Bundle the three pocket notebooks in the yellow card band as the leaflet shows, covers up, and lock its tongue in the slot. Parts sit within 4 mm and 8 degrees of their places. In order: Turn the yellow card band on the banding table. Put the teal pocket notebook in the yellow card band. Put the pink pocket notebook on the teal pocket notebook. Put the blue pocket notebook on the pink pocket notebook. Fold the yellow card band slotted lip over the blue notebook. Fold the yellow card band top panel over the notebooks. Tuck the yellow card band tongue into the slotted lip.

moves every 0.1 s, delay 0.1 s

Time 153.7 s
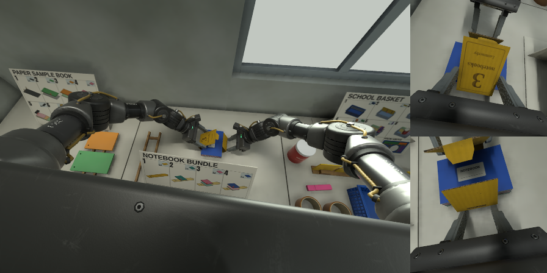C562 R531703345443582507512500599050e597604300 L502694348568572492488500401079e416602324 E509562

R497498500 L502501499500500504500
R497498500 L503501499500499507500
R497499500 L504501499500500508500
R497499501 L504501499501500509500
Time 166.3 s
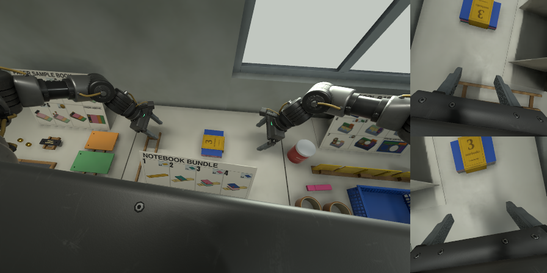C562 R561669339465594504511500599110e625576299 L445670346548587495489501401068e374574314 E509562

L462491476499500492500
L474495471499500494496
L487500465499500496500
L495503464499500497496
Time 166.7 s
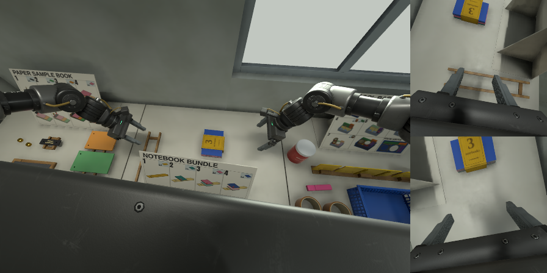C562 R561669339465594504511500599110e625576299 L430666336557582494489501401060e361570300 E509562

L496503463499500497500e487496480
L495503464499500497496e488495481
L494502464500500497500
L494503463500500497496
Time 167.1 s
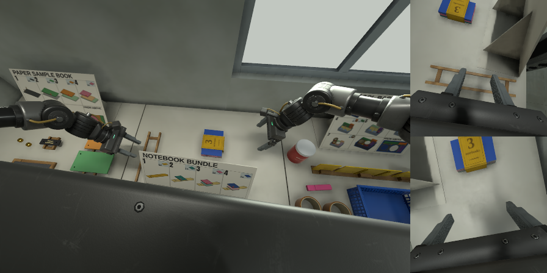C562 R561669339465594504511500599110e625576299 L428667320561579493489500401052e355568291 E509562

L495503463499500497500
L500504467499500498496
L506504470500500499500
L509504472500500499496
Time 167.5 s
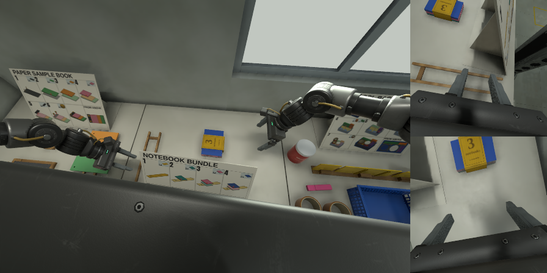C562 R561669339465594504511500599110e625576299 L427669306563577493489500401044e351567283 E509562

L510504474500500500500
L509503482500500500496
L508502492
L508501497500500500496
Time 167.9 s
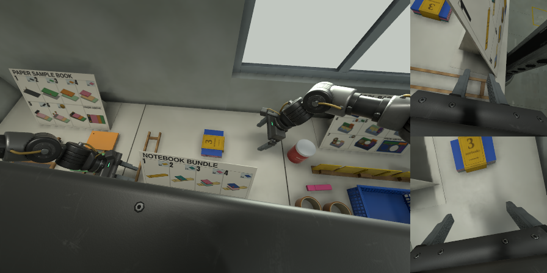C562 R561669339465594504511500599110e625576299 L430670295564577493489500401036e350569280 E509562

L507501498
L505500498500500500496
L502500499
L500500500500500500496
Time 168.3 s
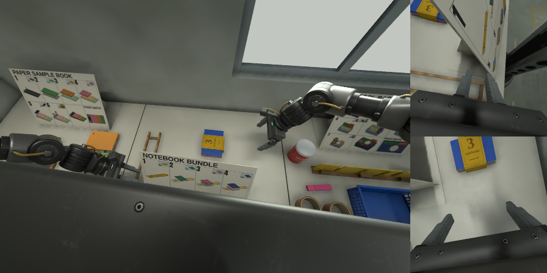C562 R561669339465594504511500599110e625576299 L433671294564577493489500401028e351570281 E509562

hold
L500500500500500500496
hold
L500500500500500500496
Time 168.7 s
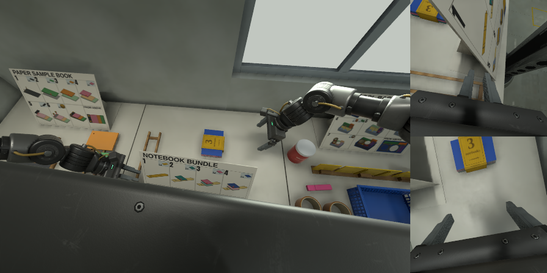C562 R561669339465594504511500599110e625576299 L433671294564577493489500401020e351570281 E509562

hold
L500500500500500500496
hold
L500500500500500500497
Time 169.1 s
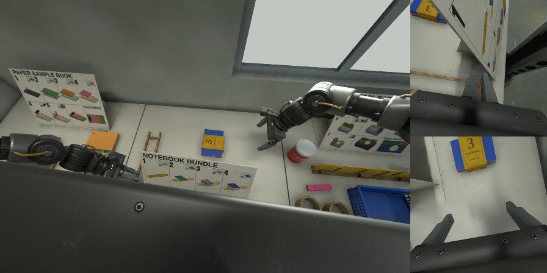C562 R561669339465594504511500599110e625576299 L433671294564577493489500401012e351570281 E509562

hold
L500500500500500500497
hold
hold
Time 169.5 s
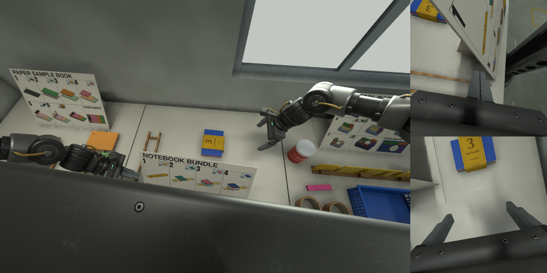C562 R561669339465594504511500599110e625576299 L433671294564577493489500401000e351570281 E509562

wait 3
L503499499
L506498499
L508498499
L508498499
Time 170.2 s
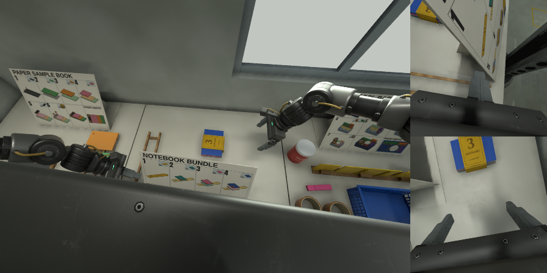C562 R561669339465594504511500599110e625576299 L435671294564577493489500401000e351571282 E509562

L508499499
L507500499
L508500500
L510499500
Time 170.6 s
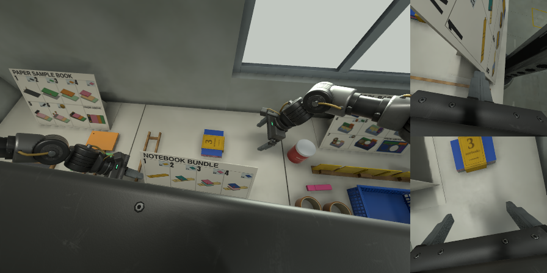C562 R561669339465594504511500599110e625576299 L438670294564577493489500401000e352572283 E509562

L511499500
L512499500e505503509
L511500500
L510500501
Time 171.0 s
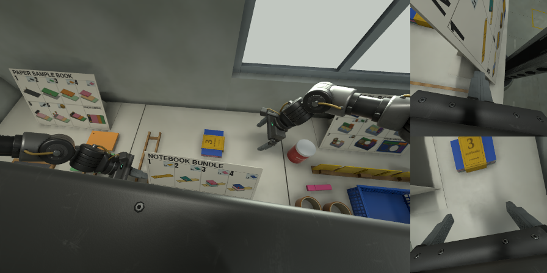C562 R561669339465594504511500599110e625576299 L443670294564577493489500401000e354574286 E509562

L511501500
L511500500
L510500500
L511500500
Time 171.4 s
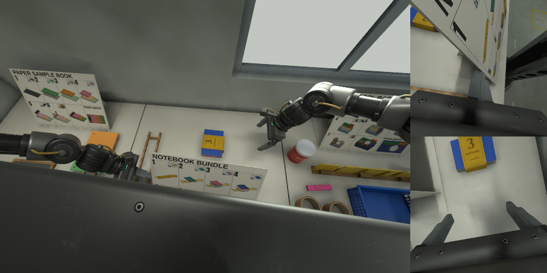C562 R561669339465594504511500599110e625576299 L447670294564577493489500401000e356576288 E509562

L511500500
L510500501
L508500501
L506500501
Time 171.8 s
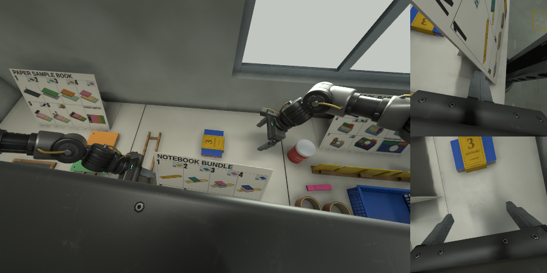C562 R561669339465594504511500599110e625576299 L451670294564577493489500401000e358578290 E509562

L504500500
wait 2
L500500500
L499500500
L492499502
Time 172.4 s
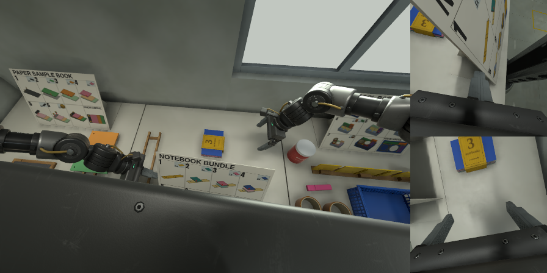C562 R561669339465594504511500599110e625576299 L452670294564577493489500401000e358579291 E509562

L483498503
L474495503500500502500
L469493502500500503540
L471491503501500505540
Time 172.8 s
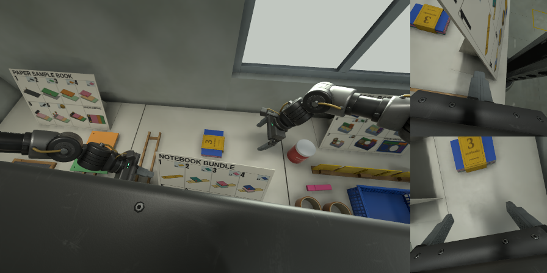C562 R561669339465594504511500599110e625576299 L446669295563577493489500401000e355575288 E509562

L475490504501500507540
L478489504501500508540
L478489503500500508540
L478490503501500508540
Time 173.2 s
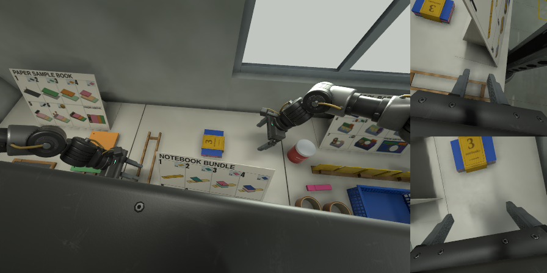C562 R561669339465594504511500599110e625576299 L435665297556583494489500401044e351568283 E509562

L477491503501500508540
L478490503501500508537
L479490504501500507500
L487494502500501505500
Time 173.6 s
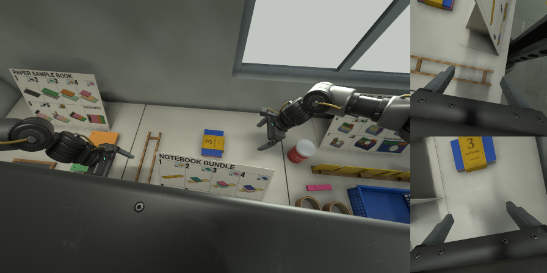C562 R561669339465594504511500599110e625576299 L425661298546589496490500401102e348562279 E509562

hold
hold
hold
hold
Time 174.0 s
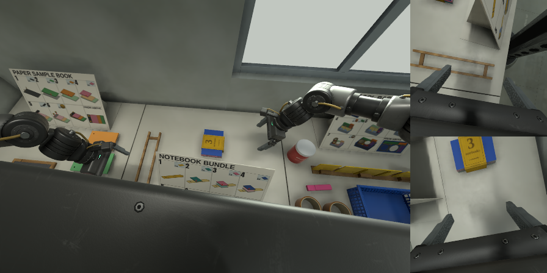C562 R561669339465594504511500599110e625576299 L422659299542591495489500401110e348560278 E509562

hold
hold
hold
hold
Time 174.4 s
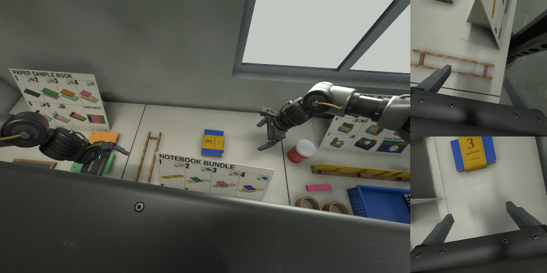C562 R561669339465594504511500599110e625576299 L422659299542591495489500401110e348561278 E509562

hold
hold
hold
hold
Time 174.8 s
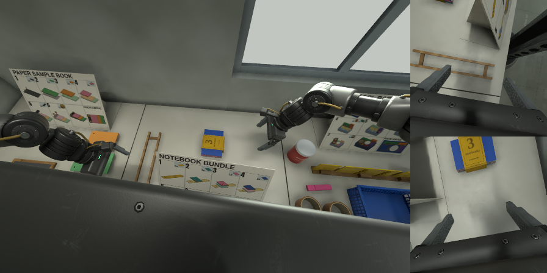C562 R561669339465594504511500599110e625576299 L422659299542591495489500401110e348561278 E509562

done
